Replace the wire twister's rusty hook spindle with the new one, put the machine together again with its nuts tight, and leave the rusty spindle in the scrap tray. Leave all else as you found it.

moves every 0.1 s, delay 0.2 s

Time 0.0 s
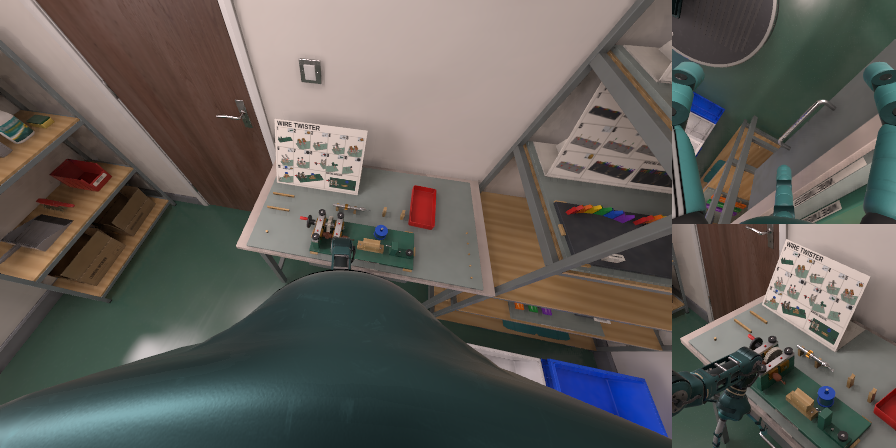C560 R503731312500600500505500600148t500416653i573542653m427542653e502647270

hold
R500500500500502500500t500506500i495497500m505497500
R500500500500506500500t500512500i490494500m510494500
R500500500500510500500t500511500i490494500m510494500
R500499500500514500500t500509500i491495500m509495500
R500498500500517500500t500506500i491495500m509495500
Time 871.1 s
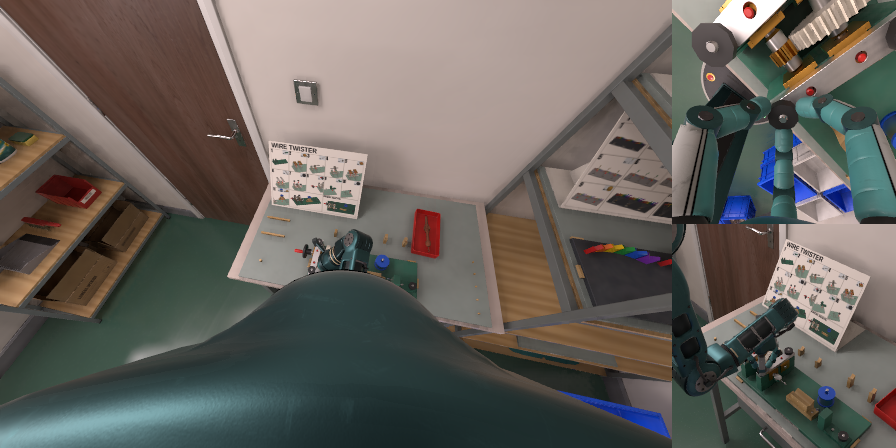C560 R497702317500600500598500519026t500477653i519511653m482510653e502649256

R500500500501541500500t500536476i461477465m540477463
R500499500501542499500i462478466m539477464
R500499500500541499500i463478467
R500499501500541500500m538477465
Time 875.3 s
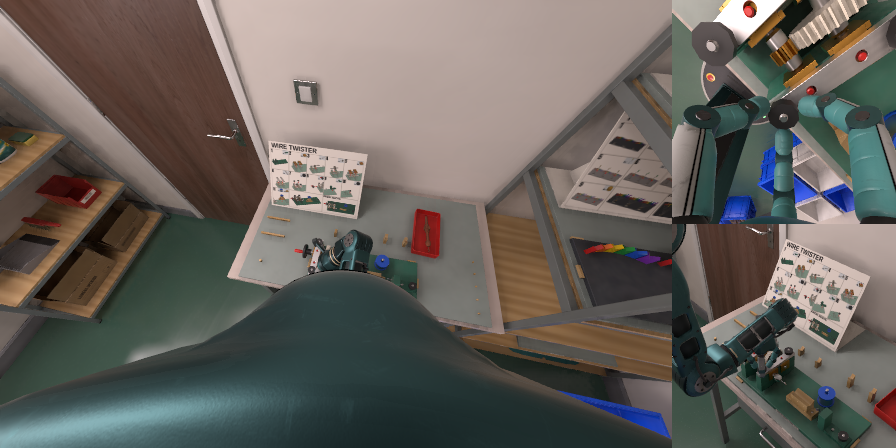C560 R497702316500600500598500519029t500478653i520511652m480512652e502649255

Rt500509496i489494495m510494495
Rt500522489i473485483m525486484
Rt500527485i468481477m530483478
R500500501500504500500
R500500501500519500500i470482478
R500499501500534500500t500527484i468481476m530483477
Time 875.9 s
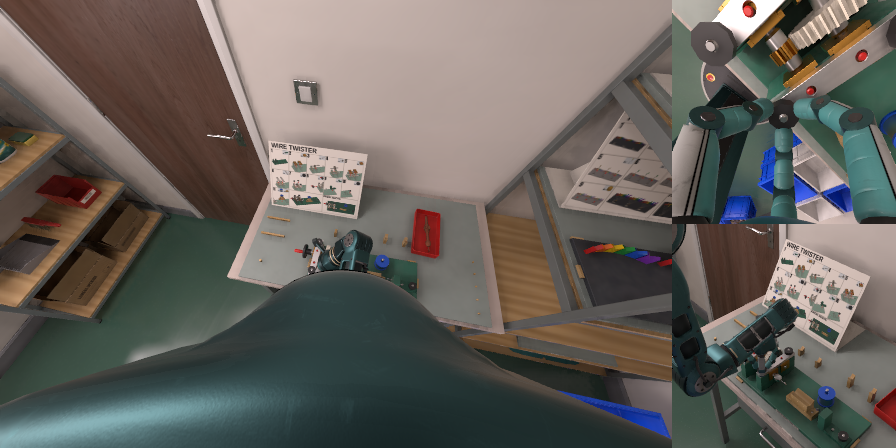C560 R497702316500600500598500519022t500480652i517510652m484509652e502649255

R500499501501541500500t500530482i464479471m534480473
R502499501501543499500t500532479i460476464m536479468
R502499501500543500500t500533478i458475461m538478466
R503499501500544500500i459476463
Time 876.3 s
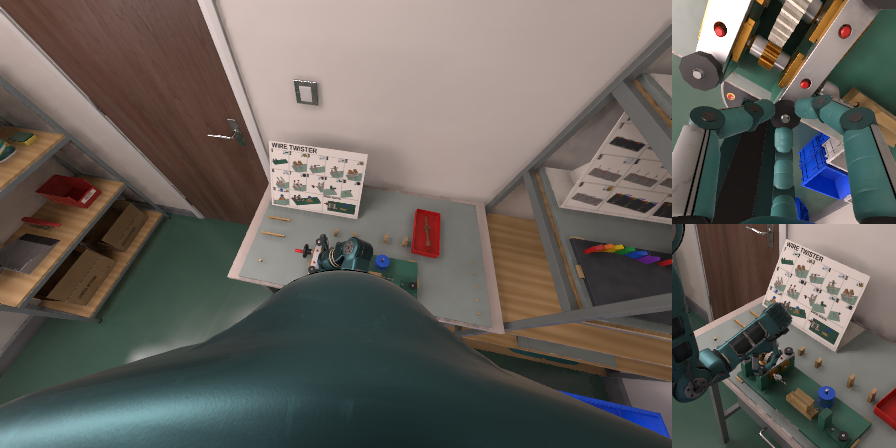C560 R497702316500600500598500479021t500482651i518510652m484509651e502649248

R503499500500544500500t500532478i459476463
R501500497500544500500t500530480i462478465m542477464
R500499496501544500500
R499499496501541500500
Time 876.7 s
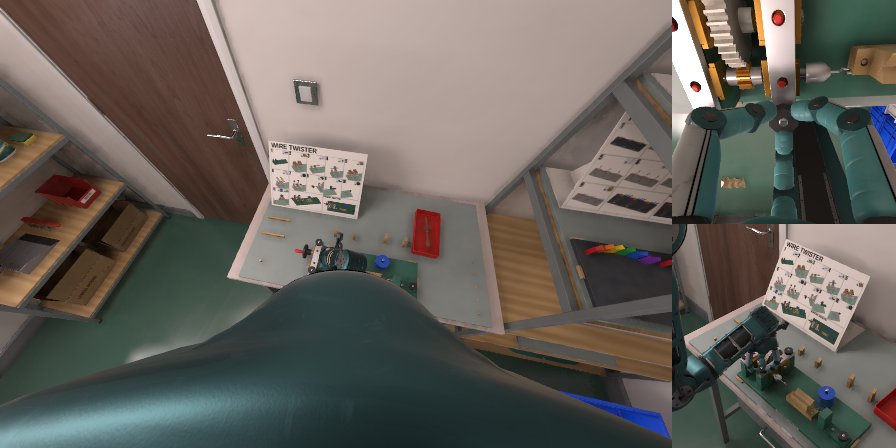C560 R497702317500600499568499427020t500483650i514508651m480511652e500649238

R498499497501526500500
hold
R498499498500505500500
Ri463480466m543475463
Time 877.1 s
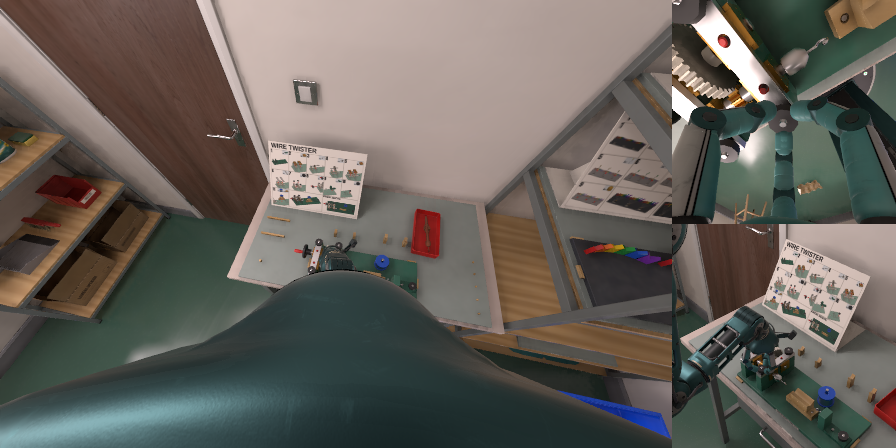C560 R497702317500600500526500403021t500483650i514508651m480512652e501648234

Rt500523487i472485479m534481477
Rt500507497i491495495m511494495
Rt500499500i501500500m500500501
Rt500499500m499500500
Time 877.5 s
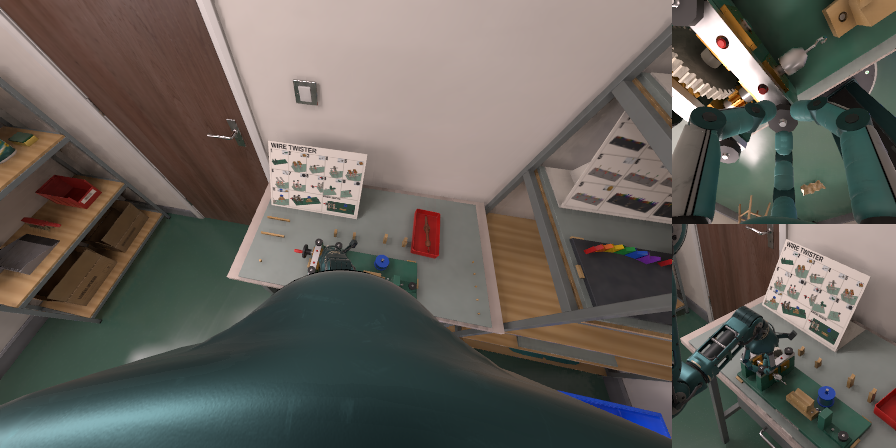C560 R497702317500600500525500403021t500483651i514508651m480512652e501648233

Rt500499499i500500499m499501499
Rt500499499i500500499m498501499
Rt500497499i501501499m496502500
R500500499500501500500i501501499m497502500
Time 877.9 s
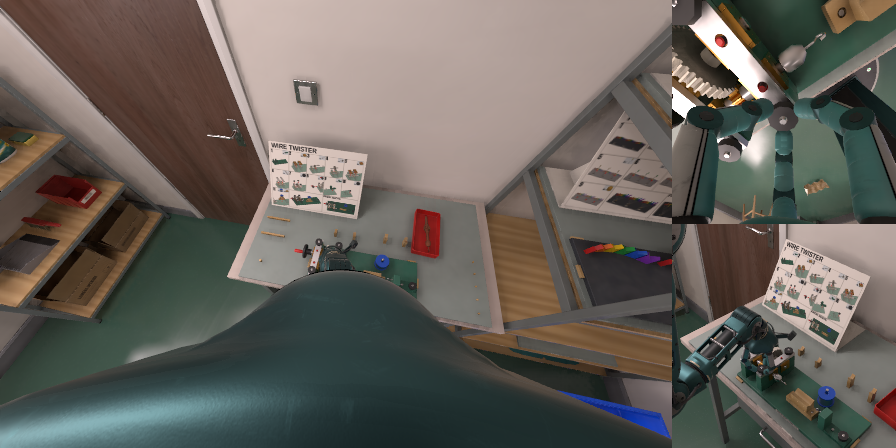C560 R497701317500600500522500403027t500479651i517510652m479512653e502648234

Rm499500500
R500500500i502501500
Rt500498501i504502501
hold
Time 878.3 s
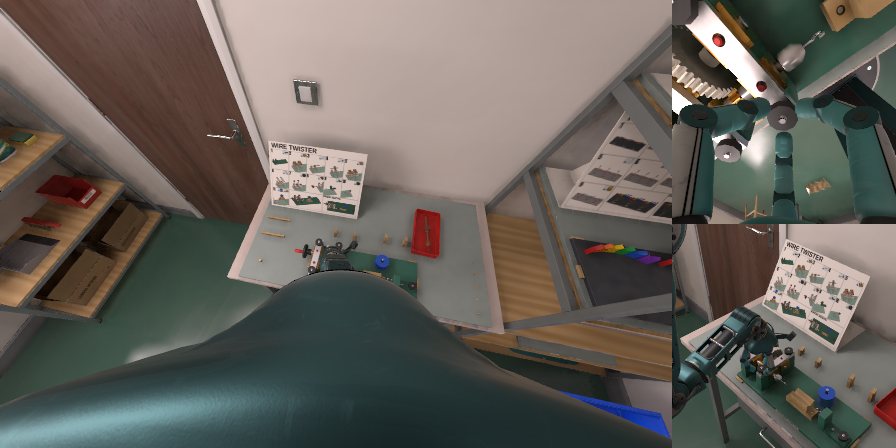C560 R497701317500600500521500402032t500477650i518511651m476514652e502648233

R500499500t500497501i503502501
R500493500500499500500t500498501
R500488499500497500500
R500488501500492500500
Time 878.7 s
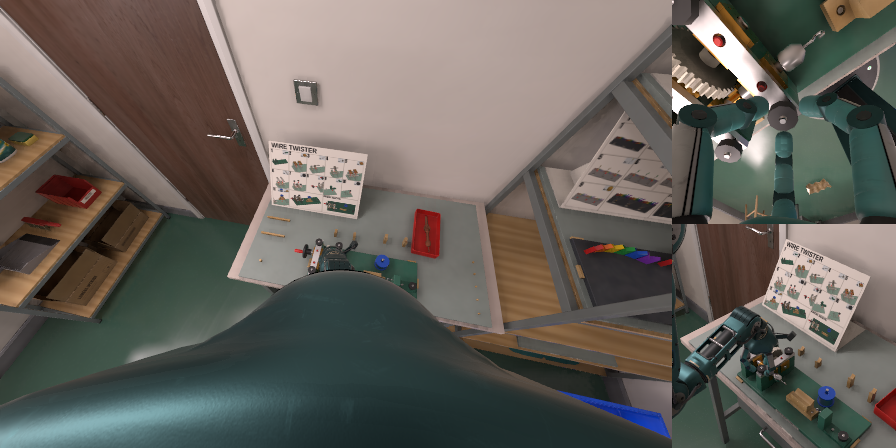C560 R497701317500600500521500402035t500475651i522513652m476514652e502648233

R500490503500486500500
R501492507500483500500
R502494508499484500500
R501497506499490500500
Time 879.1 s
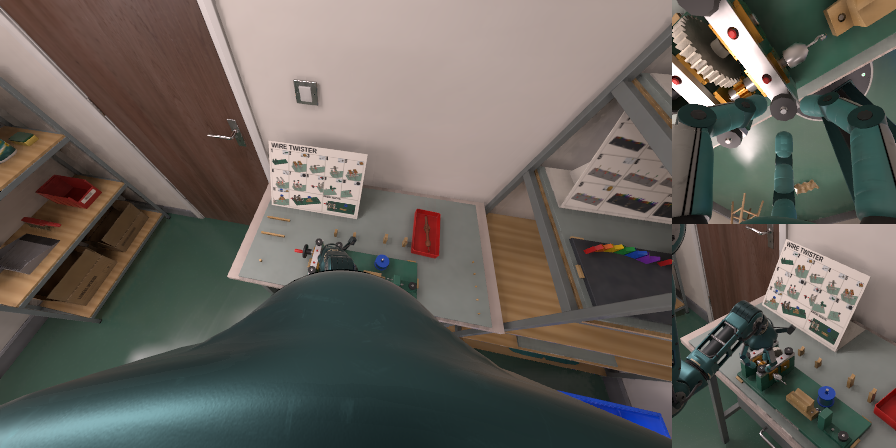C560 R497697317500600501533501405037t500473652i523513652m476514652e501648235

hold
hold
hold
hold
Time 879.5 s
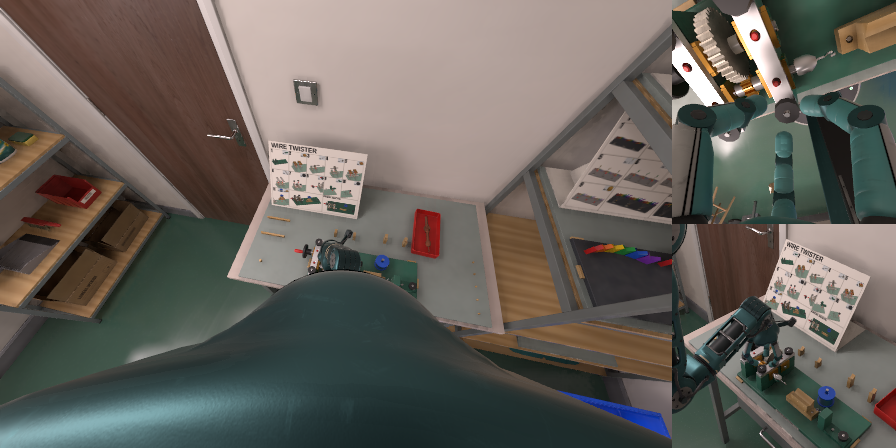C560 R497695319500600500547500412037t500473652i523513652m476514652e501649239

hold
R500502500
hold
hold
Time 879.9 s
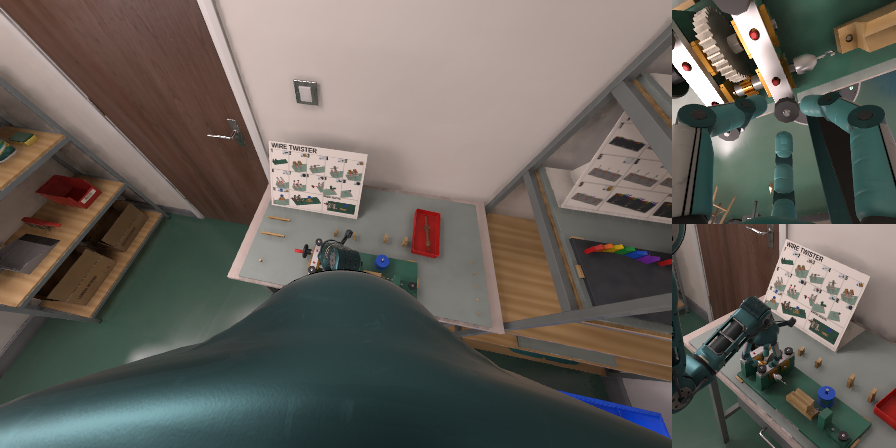C560 R497695319500600500547500412037t500473652i523513652m476514652e501649239

R501499501500499500500
R501499505500492500500
R502498510500485500500
R503498513500482500500
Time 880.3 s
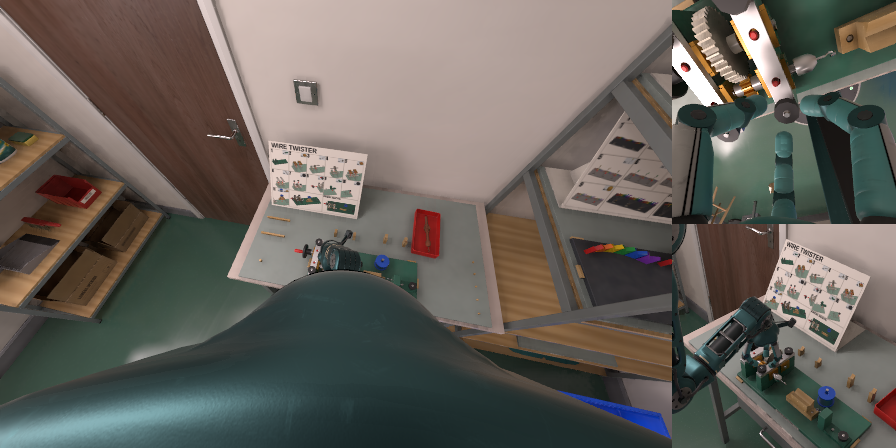C560 R497695320500600500547500412037t500473652i523513652m476514652e501649239

R503498514500482500500
R502499513500481500500
R502499513500481501500
R503500514500482501500
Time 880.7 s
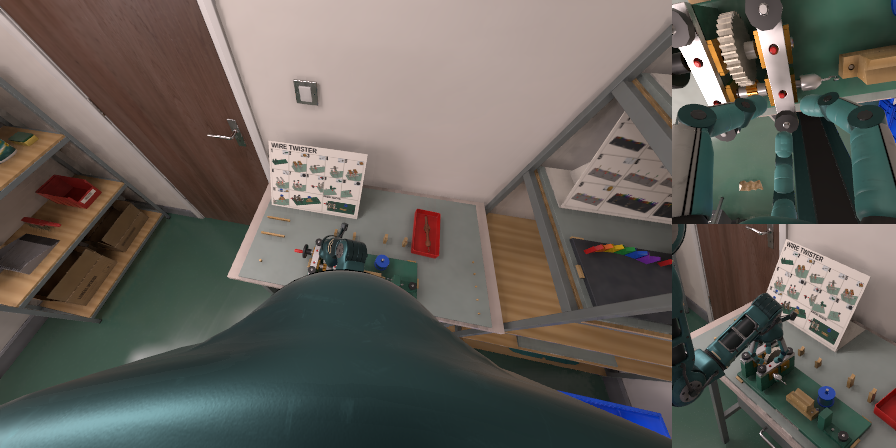C560 R498695324500600500567500426037t500473652i523513652m476514652e501649247

R503500514500482500500
R503500513500481500500
R503500513500481500500
R502500513500482500500
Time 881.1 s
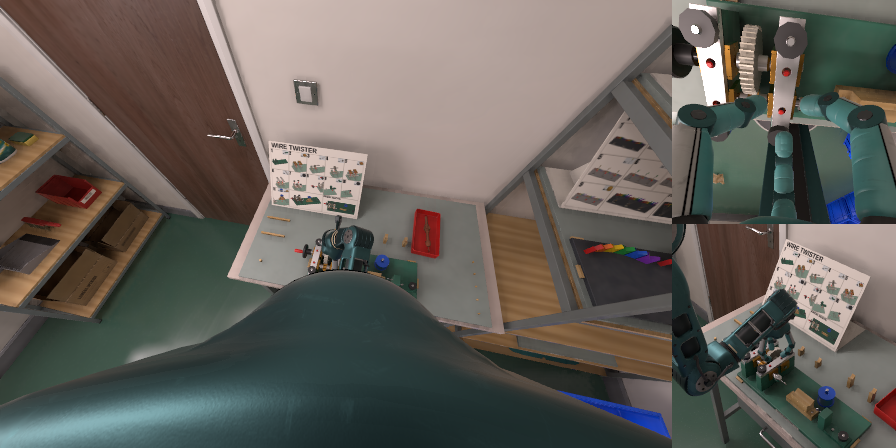C560 R499695330500600500585500448037t500473652i523513652m476514652e503649257

R502500512500482500500
R502500512499482500500
R502501512499482500500
R502501513500481500500
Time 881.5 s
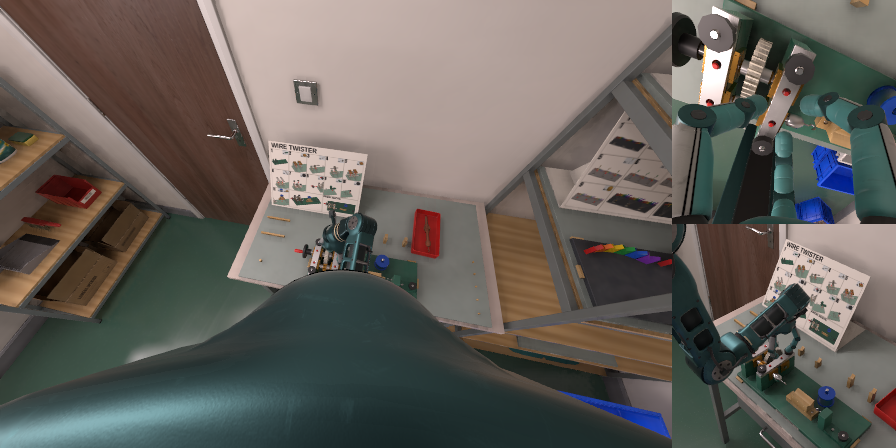C560 R500695336500600501597500474037t500473652i523513652m476514652e505648267

R503502513500481500500
R503502514500481500500
R503504513500482500500
R501507508500483500500
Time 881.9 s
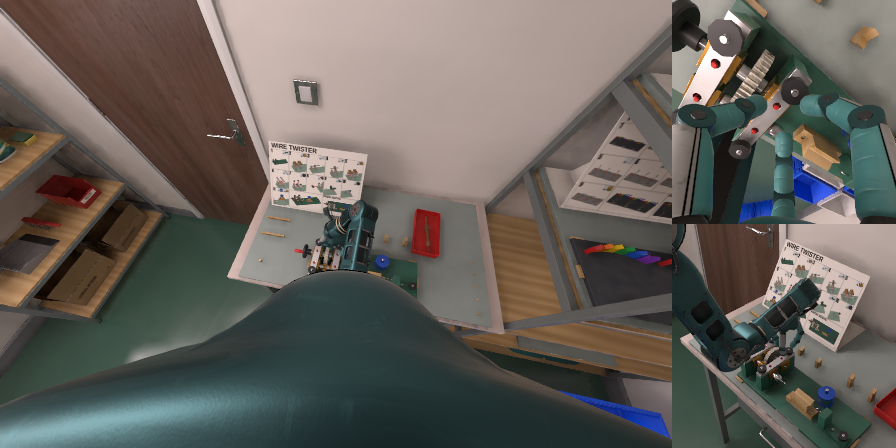C560 R501695341500600500600500502037t500473652i523513652m476514652e507645277

R500510504500485500500
R500513502500488500500
R500514500500491500500
R500509499
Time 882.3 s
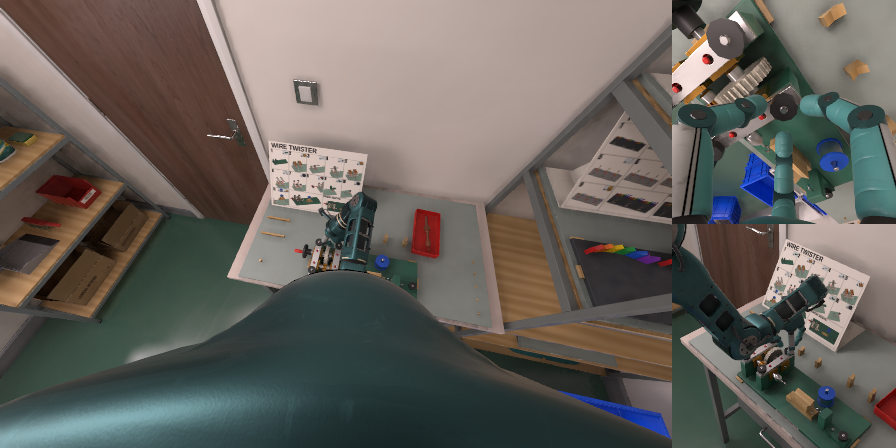C560 R501698345500600500596500527037t500473652i523513652m476514652e507642285

R500503499500499500500
hold
hold
Rt500502500i499499500m502499500
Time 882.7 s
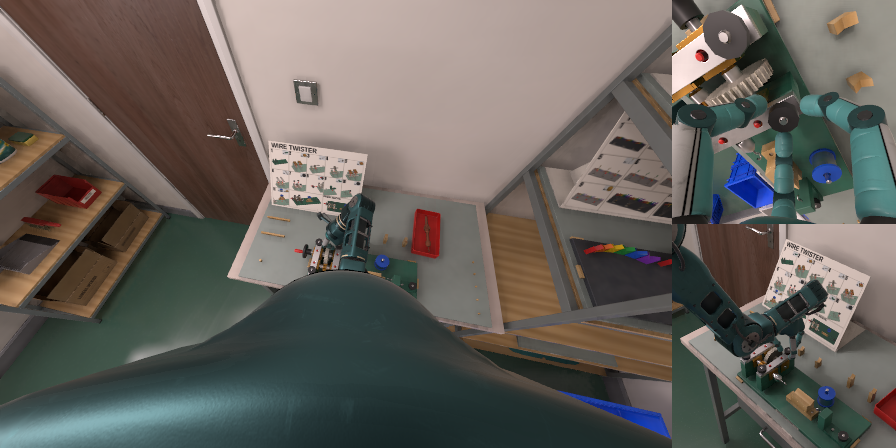C560 R501702345500600500594500535037t500473652i523513652m476514652e507641286

Rt500508500i494496500m507496500
Rt500503499i496498499m504498499
Rt500514494i481489491m519489491
Rt500525486i469482478m530482478
Ri471483480m529483480
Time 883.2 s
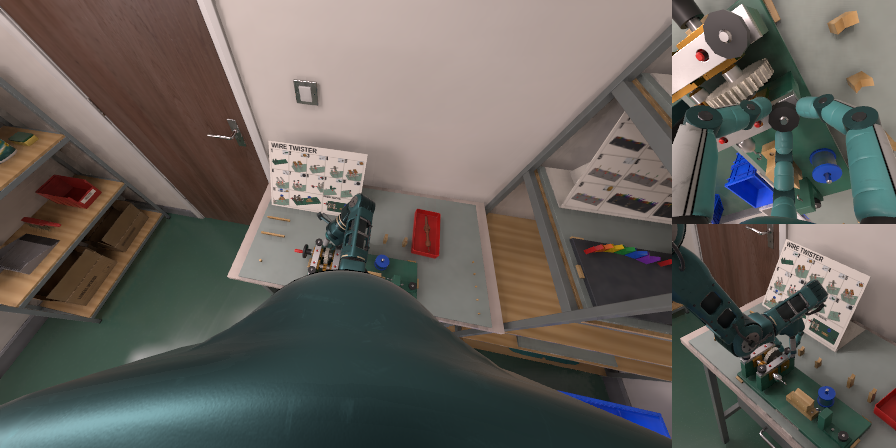C560 R502702345500600500594500535027t500478652i519511652m481511652e508641286

R500499500500503500500
R500499500500519500500t500525485i469482476m532482476
R500499500500537500500t500527484i467481474m533481474
R500499500500546500500t500529481i464479469m537479469
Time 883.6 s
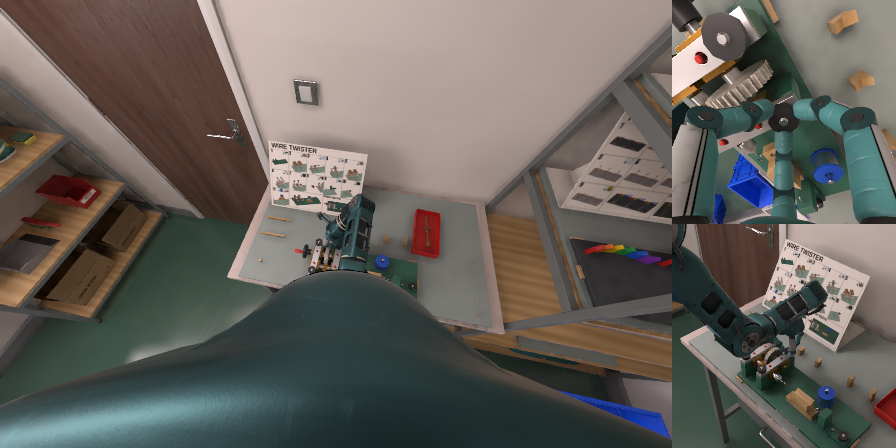C560 R501702345500600500595500530022t500481651i516509651m483510651e508641286

R500499499501548500500t500530480i463479467m538478466
R501499499501548500500m538478467
R501498499500548500500t500530481
R500498499500548500500
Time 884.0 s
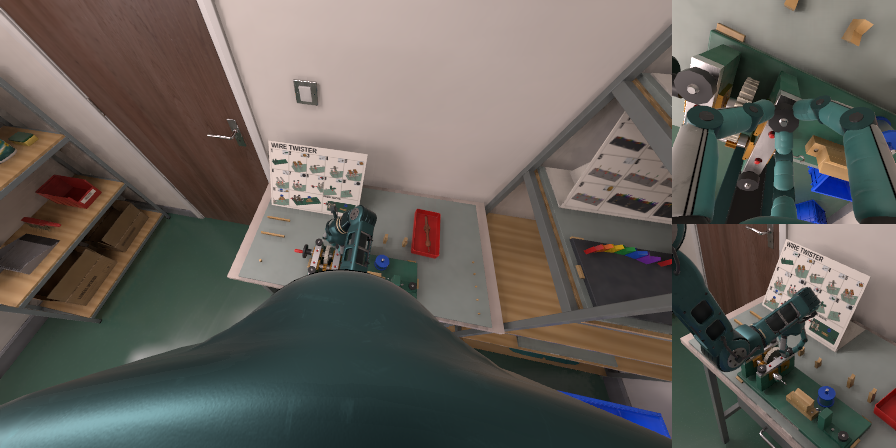C560 R501703345500600500594500465021t500481650i516509650m483510650e506645276

R500499499501548499500
R500499499501548499500
R499498499501545500500
R499498500501529500500
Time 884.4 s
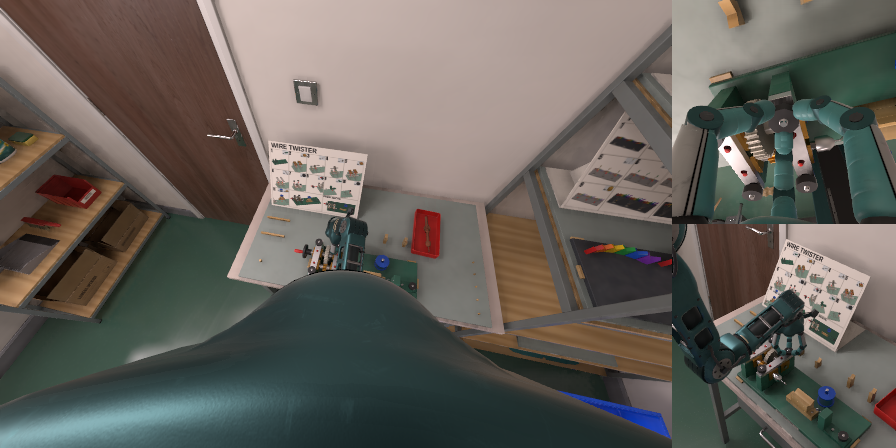C560 R502703345500600499549499413021t500482650i516509650m483510651e503648265

hold
hold
hold
Rt500516492i479488487m523487486
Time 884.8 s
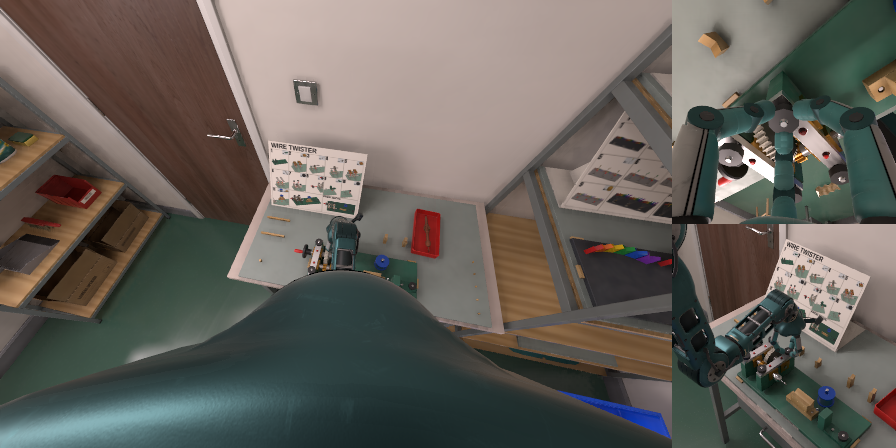C560 R502702345500600500518500402021t500482650i516509650m483510651e502649262

Rt500499500i499500500m501500500
Ri501500500m499500500
Rt500499500i501500500m499500500
Rt500499499i501500499m499500499
hold
Rt500499500
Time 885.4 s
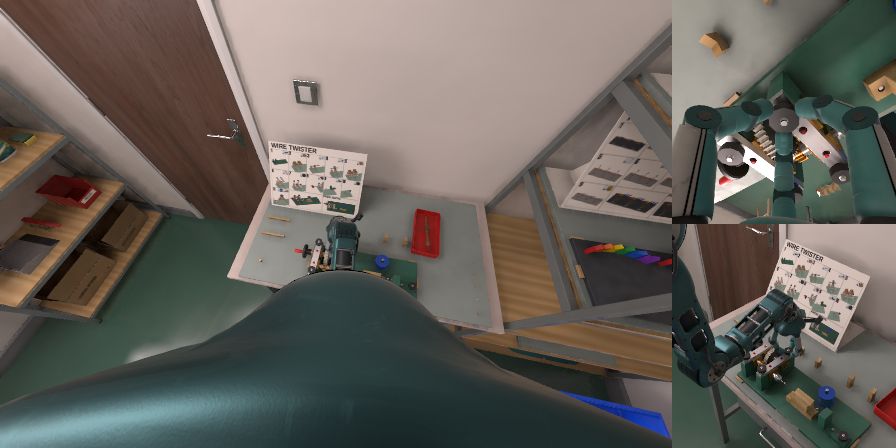C560 R502702346500600500517500402026t500480650i518511651m480511652e502649262

hold
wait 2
R500500499500490500500
R500500499500473500500i498499499
R500500500500460500500
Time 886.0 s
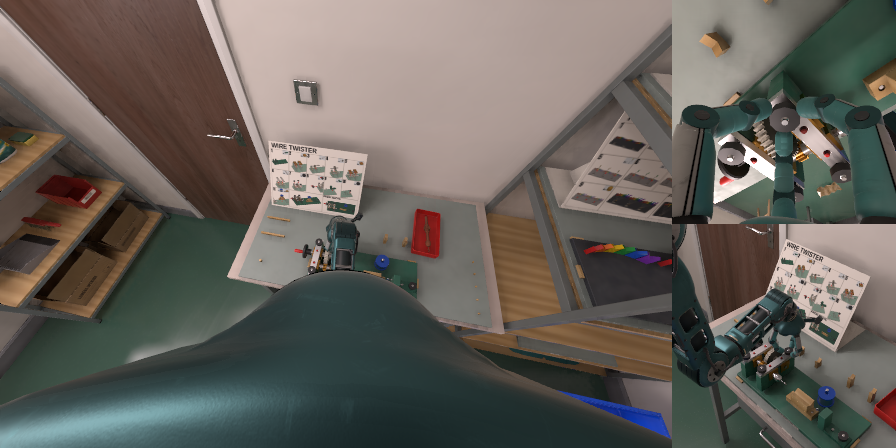C560 R502702346500600500517500401028t500478650i519511651m480512651e502649262

R500500500500456500500t500501499
R500500500500455500500i499500500
R500500501500455500500
R500500501500455500500t500501500
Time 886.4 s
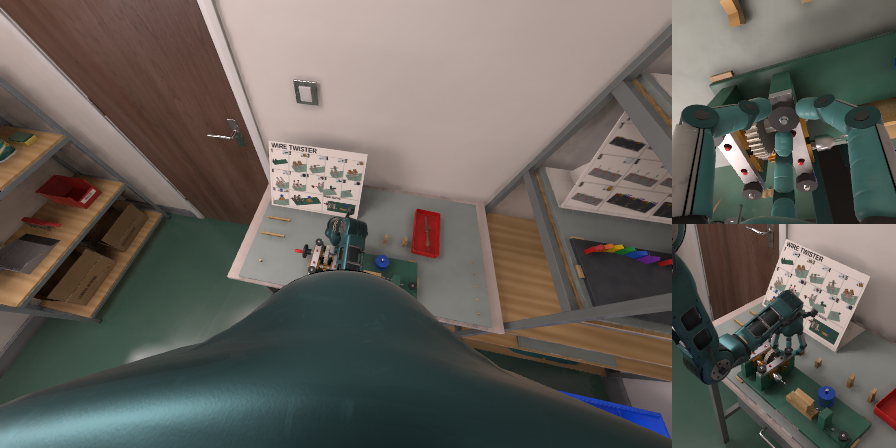C560 R501702345500600500563500423028t500478650i519511650m480512651e504648266

R500499501499455500500
R500499500499456500500
R501500500500456500500
R501500500500463500500
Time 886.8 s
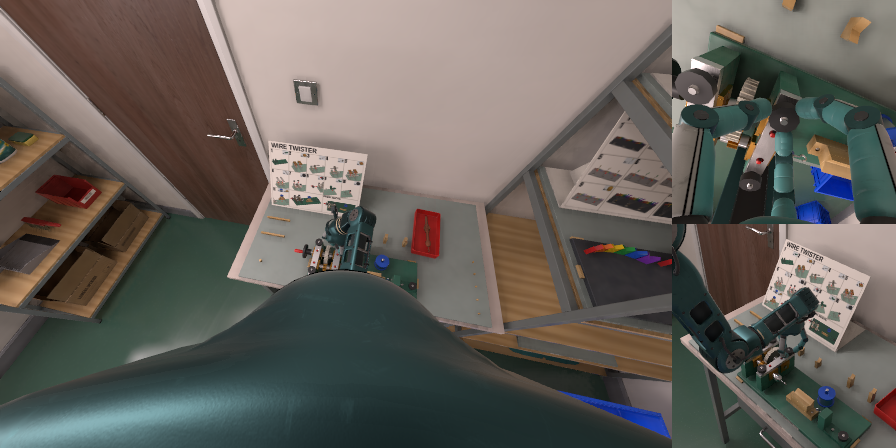C560 R501702345501600500598500479028t500478650i519511651m480512651e506645276

R500500500499476500500
R500500500499488500500
R500500499
R500500499500499500500
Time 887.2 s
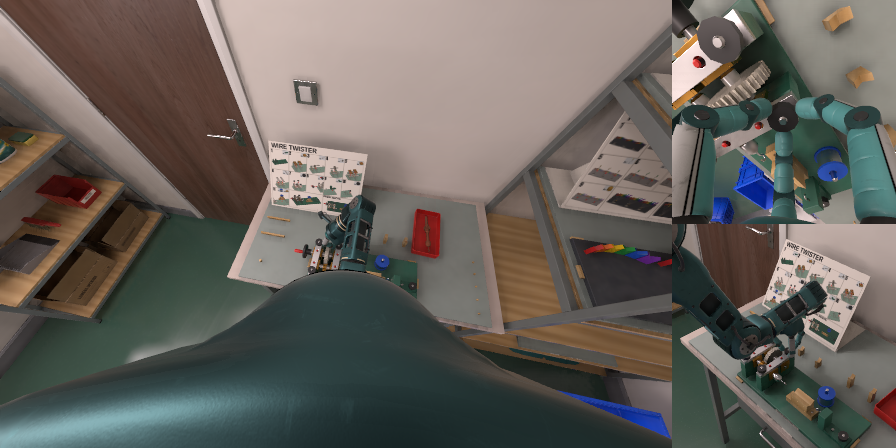C560 R501702345500600501595500531028t500478650i519511651m480512651e507641285

Rt500496502i501501502m499501502
Rt500495502i503502502m504498502
Rt500502500i496498499m504498499
Rt500518492i478487487m521488487
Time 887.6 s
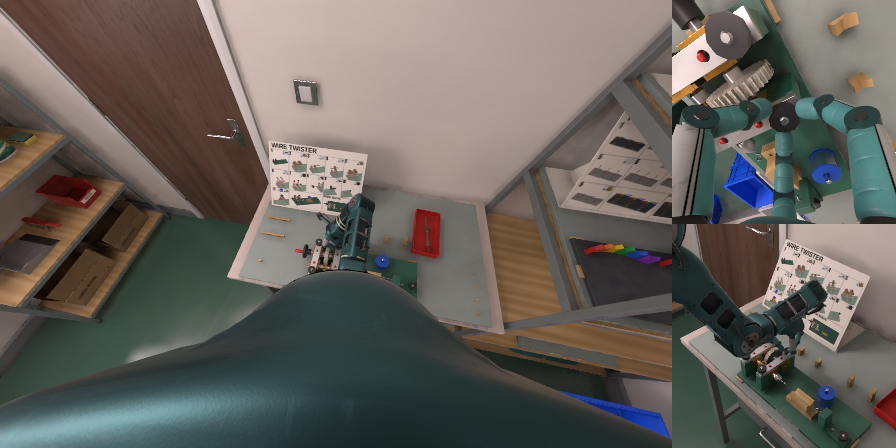C560 R501702345500600500593500535028t500478651i519511651m479512651e507641286

Rt500531483i464479473m534480473
Rt500530482i463479469m536479470
R500499500500504500500t500524487i470483478m530483478
R501499500500522500500t500524486i469482476m531482476
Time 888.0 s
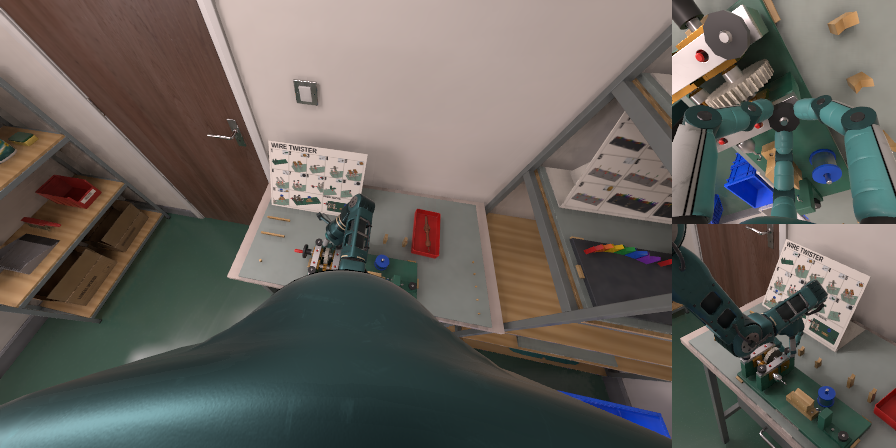C560 R501702345500600500594500535022t500480650i516509650m483510650e507641286

R501499500500542500500t500525485i467482474m533481474
R501499499500552500500t500528482i464480470m537479469
R500498498500551500500t500529481i464479468m539478466
R500498498500533500500
